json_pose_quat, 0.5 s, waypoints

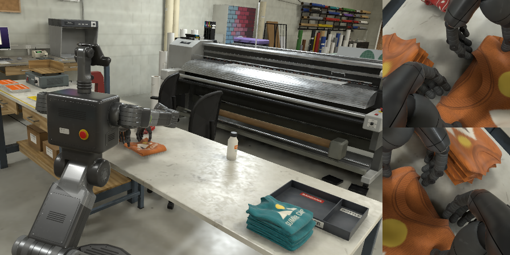R 554 -44 21, -13 -9 -99, 0 100 -9, 52, tips 15 13 124, 21 80 125, 4 80 125, -13 81 122, -28 82 109. L 453 14 23, -1 -16 -99, -86 -51 9, 52, tips 15 -13 124, 21 -80 126, 4 -80 125, -12 -81 121, -28 -83 109. Base. Camera -1274 -915 778, 91 28 -31, 31 -95 6
{"right": {"position": [0.554, -0.044, 0.021], "rotation": [0.064, -0.001, -0.997, 0.043], "gripper": 0.052, "thumb": [0.015, 0.013, 0.124], "index": [0.021, 0.080, 0.125], "middle": [0.004, 0.080, 0.125], "ring": [-0.013, 0.081, 0.122], "little": [-0.028, 0.082, 0.109]}, "left": {"position": [0.453, 0.014, 0.023], "rotation": [0.069, 0.867, -0.491, 0.036], "gripper": 0.052, "thumb": [0.015, -0.013, 0.124], "index": [0.021, -0.080, 0.126], "middle": [0.004, -0.080, 0.125], "ring": [-0.012, -0.081, 0.121], "little": [-0.028, -0.083, 0.109]}, "base": [0.000, 0.000, 0.000]}

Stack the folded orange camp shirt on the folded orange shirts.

{"right": {"position": [0.552, -0.044, 0.014], "ring": [-0.013, 0.080, 0.122], "little": [-0.027, 0.083, 0.109]}, "left": {"position": [0.453, 0.012, 0.014]}, "base": [0.000, 0.000, 0.001]}
